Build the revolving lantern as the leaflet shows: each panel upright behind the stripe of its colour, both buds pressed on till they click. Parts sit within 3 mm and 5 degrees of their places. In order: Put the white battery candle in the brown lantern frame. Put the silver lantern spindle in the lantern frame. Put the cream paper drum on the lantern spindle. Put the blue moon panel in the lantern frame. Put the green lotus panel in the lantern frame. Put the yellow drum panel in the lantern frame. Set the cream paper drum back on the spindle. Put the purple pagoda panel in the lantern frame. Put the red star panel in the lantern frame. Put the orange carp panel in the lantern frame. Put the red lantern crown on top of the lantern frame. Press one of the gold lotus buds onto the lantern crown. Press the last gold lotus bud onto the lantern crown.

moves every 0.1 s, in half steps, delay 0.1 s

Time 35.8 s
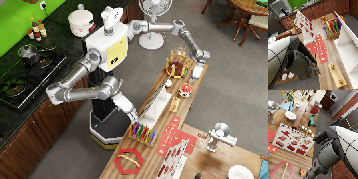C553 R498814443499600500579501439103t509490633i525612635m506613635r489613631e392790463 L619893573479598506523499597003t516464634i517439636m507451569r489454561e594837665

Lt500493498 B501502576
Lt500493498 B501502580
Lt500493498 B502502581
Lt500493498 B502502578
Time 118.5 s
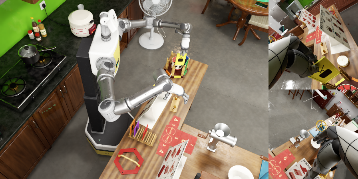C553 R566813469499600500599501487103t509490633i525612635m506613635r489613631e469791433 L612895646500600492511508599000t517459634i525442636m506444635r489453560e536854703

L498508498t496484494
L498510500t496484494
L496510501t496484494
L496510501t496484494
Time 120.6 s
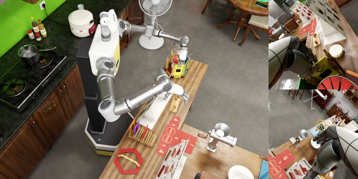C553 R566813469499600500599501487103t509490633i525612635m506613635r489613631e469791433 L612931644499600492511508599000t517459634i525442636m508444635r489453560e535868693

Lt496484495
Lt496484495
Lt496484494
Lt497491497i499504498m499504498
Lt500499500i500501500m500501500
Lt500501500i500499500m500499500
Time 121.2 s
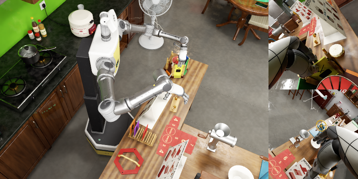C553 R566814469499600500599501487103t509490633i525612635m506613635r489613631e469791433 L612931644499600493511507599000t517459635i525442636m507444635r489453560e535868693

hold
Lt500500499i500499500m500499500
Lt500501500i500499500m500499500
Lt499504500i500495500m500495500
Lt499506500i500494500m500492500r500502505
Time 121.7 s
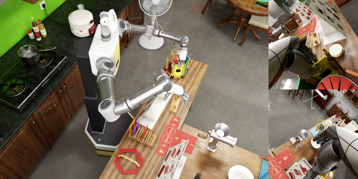C553 R566814469499600500599501487103t509490633i525612635m506613635r489613631e469791433 L612931645499600493511507599004t517462634i526440636m508442636r489453560e535868693

Lt499503500r500503507
Lt500500499i500498500r500503507
Lt500498500m499499500r500501505
Lr500500504
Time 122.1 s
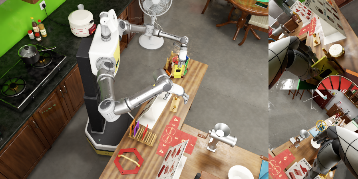C553 R566813469499600500599501487103t509490633i525612635m506613635r489613631e469791433 L612931644499600493511507599015t516466634i526434636m508434636r489456567e535868693

L498488502r500500503
L498468502
L497446506
L498428512
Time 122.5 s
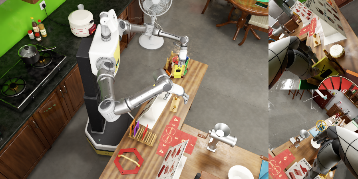C553 R566814469499600500599501487103t509490633i525612635m506613635r489613631e469791433 L612928644499600493511507599014t516464635i526434636m507434636r489456571e535867694

L500426532502500500500
L499440563506500499500
L499468583508500499500
L497498591508500501500
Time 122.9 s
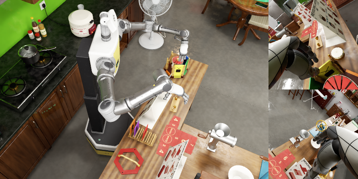C553 R566814469499600500599501487103t509490633i525612635m506613635r489613631e469791433 L612915651500600495511505599014t516464635i526434636m507434636r489456571e534861700

L497524578508500501500
L497544550
L497544522
L497526506
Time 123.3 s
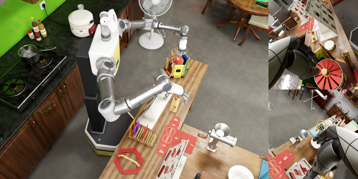C553 R566813469499600500599501487103t509490633i525612635m506613635r489613631e469791433 L612918667500600500511500599014t516464635i526434636m507434636r489456571e533859703

hold
L496498499
hold
L496510499t500502500i500498500m500498500
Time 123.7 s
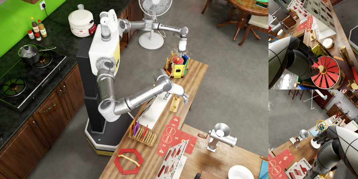C553 R566814469499600500599501487103t509490633i525612635m506613635r489613631e469791433 L612922667500600500511500599014t516464635i526434636m507434636r489456571e533860702

L494534499497500495500t499506500i500494500m500494500
L494550499495500493500t499509500i500491500m500491500
L494550499t498510500i500490500m500490500
L496534497498500498500i500493500
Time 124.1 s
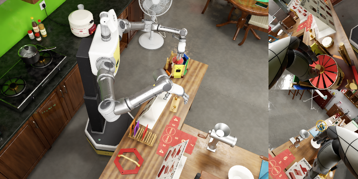C553 R566814469499600500599501487103t509490633i525612635m506613635r489613631e469791433 L611928667502600498511502599025t515470635i526429636m507428636r489456571e531863701

L496516499
hold
hold
L498498500
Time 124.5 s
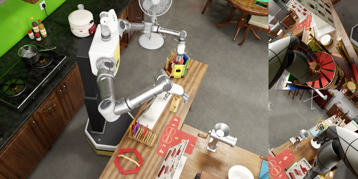C553 R566813469499600500599501487103t509490633i525612635m506613635r489613631e469791433 L611933667503600497511502599038t514476635i526422636m507422636r489456571e531865700

Lt501494500i500504500m500504500
Lt501493500i500506500m500506500
Lt501493500i500506500
Lt501494500i500506500m500506500
Lt501495500i500506500m500506500
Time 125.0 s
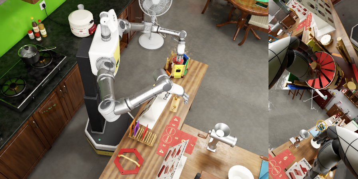C553 R566813469499600500599501487103t509490633i525612635m506613635r489613631e469791433 L611933667503600497511502599027t515470635i526427636m507427636r489456571e531865700

Lt501495500i500506500m500506500
Lt501495500i500506500m500506500
Lt500499499i500502499m500506499
L496492499t501495499i499503499m500502499
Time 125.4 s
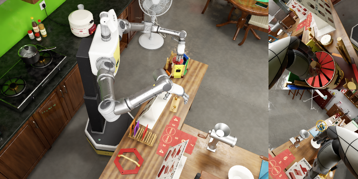C553 R566813469499600500599501487103t509490633i525612635m506613635r489613631e469791433 L611933667503600497511502599016t516466635i526433636m507434636r489456571e531865700

L496482499t501488496i499505498m500503498r500500498
L500472500502500502500t502486496r500500497
L505468497505500505500t501488497i499506499m500504498r500500497
L505474493505500507500t501490497i499507498m500505498r500500497
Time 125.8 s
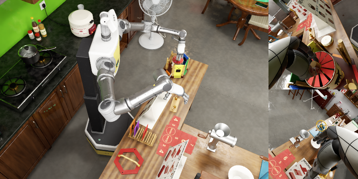C553 R566813469499600500599501487103t509490633i525612635m506613635r489613631e469791433 L611930667502600498511502599014t516464634i526433636m507434636r489456569e531864701

L503484494t501490497r500500497
Lt501489497r500500497
Lt501488497r500500497
Lt501488497r500499497
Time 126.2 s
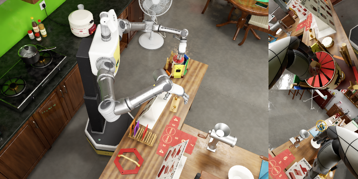C553 R567814469499600500599501487103t509490633i525612635m506613635r489613631e469791433 L612927666499600500511500599014t516464634i526434636m507434636r489456566e533862700

Lt501488497r500499497
Lt501487496m500506497
L498502502498500500500t501487496i498507498r500499498
L499504506494500501500t501487496
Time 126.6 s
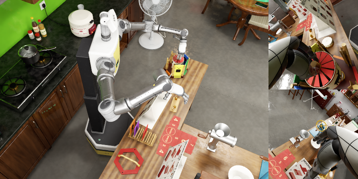C553 R566813469499600500599501487103t509490633i525612635m506613635r489613631e469791433 L612926666499600500511500599014t516464635i526434636m507434635r489455562e533862700

L499508506494500501500t501487496r499499499
L497508504t501487496r499499499
L498510502t501487496
L498510502t501487496i499508497
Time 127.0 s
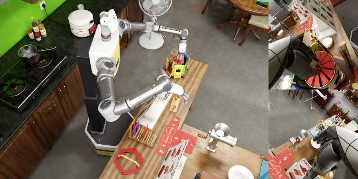C553 R566814469499600500599501487103t509490633i525612635m506613635r489613631e469791433 L612928667499600497511503599014t516464634i526434636m507434635r489454560e534863699

L498510500t501487496
L498510500t501487496
L498510500t501487496
L498510500t501487496
